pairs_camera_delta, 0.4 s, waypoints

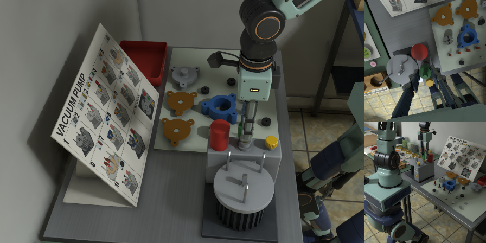R 146 10 896, 2 69 73, 10 -72 68, 35. Base. Camera 873, -2 -69 -73

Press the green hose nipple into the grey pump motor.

position x=+0 y=+3 z=+3 rotation rx=+0.0 ry=+0.0 rz=+0.1 grip=-34 | base forward=+0 left=+0 turn_left=+0.0
